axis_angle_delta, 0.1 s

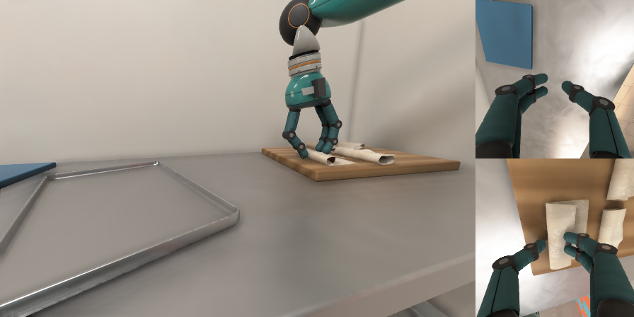R 505 -299 895, -1 -21 -98, -8 -97 21, 27, tips 0 -22 145, 12 22 146, -12 22 146. L 442 367 982, 17 1 -99, -98 -6 -17, 21, tips 0 20 145, 12 -19 146, -12 -19 146. Base. Head -18 12. Camera 183 -29 955, 93 -30 -21, -31 -95 0

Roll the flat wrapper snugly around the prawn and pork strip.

right position: 0.0 -0.2 -0.2; rotation: -0.68 0.73 -0.12 0.3; gripper: 2.7; thumb: 0.0 0.0 0.0; index: 0.0 0.0 0.0; middle: 0.0 0.0 0.0
left position: 0.0 0.0 0.0; gripper: 2.1; thumb: 0.0 0.0 0.0; index: 0.0 0.0 0.0; middle: 0.0 0.0 0.0
base: 0.0 0.0 0.0
